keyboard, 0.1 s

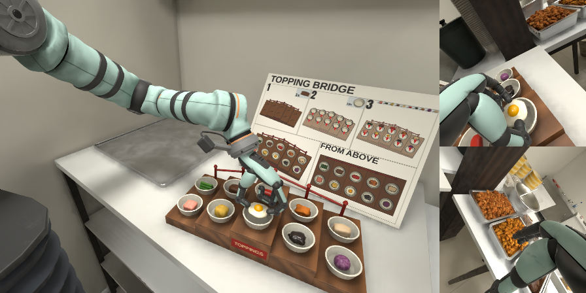R -110 111 -166, 0 100 0, 96 0 -29, 81, tips 13 -10 103, 18 89 104, 3 89 105. L 75 312 312, -12 96 -27, -91 0 41, 19, tips 13 -17 90, 14 -60 91, 6 -38 54. Base. Camera 394, 0 48 88, 100 -1 0

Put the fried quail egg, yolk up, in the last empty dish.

L> f2 x15
